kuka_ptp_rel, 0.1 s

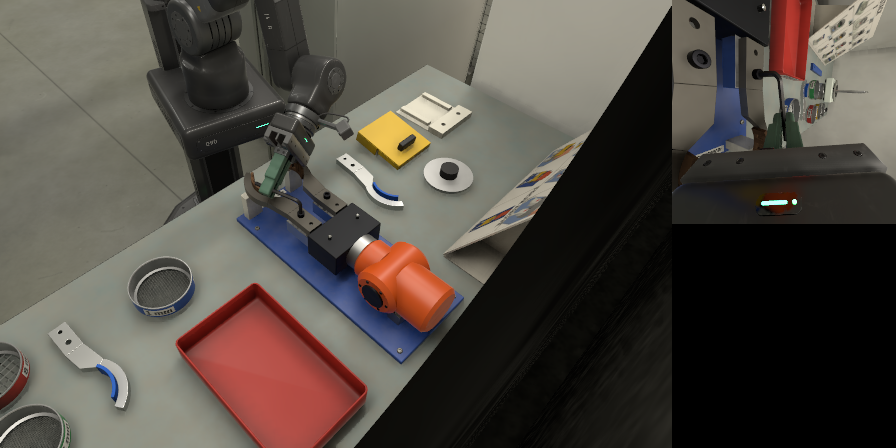R joints -15 41 125 -99 57 -106, 493 -67 119, 46 -73 -50, 26 -42 87, 5. Torso joints 436. Base. Camera 1059 -277 723, -55 34 -76, 51 86 2

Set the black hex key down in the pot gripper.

PTP_REL {A1 2.33, A2 -0.31, A3 0.96, A4 -5.88, A5 -0.83, A6 1.40}
GRIP(0.0)
